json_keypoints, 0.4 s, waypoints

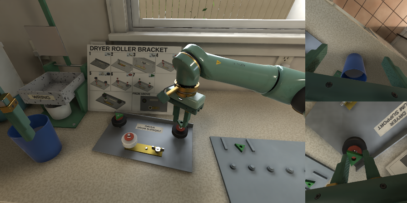R 482 -230 988, 0 0 -100, 88 48 0, 27. L 417 201 1125, 0 0 -100, 0 100 0, 110. Base. Head -18 36. Camera 173 -27 1331, 77 -25 -59, -31 -95 0
{"right": {"points": [481.8, -230.3, 1107.5, 461.0, -241.5, 987.5, 502.7, -218.7, 987.5]}, "left": {"points": [416.7, 201.4, 1245.3, 416.6, 266.4, 1125.2, 416.7, 136.4, 1125.3]}, "base": [0.0, 0.0, 0.000], "head": [-0.315, 0.629]}

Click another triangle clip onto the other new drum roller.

{"right": {"points": [482.6, -230.9, 1105.3, 473.8, -235.5, 985.3, 491.4, -225.9, 985.3]}, "left": {"points": [416.5, 201.3, 1245.3, 416.5, 266.2, 1125.2, 416.6, 136.2, 1125.3]}}
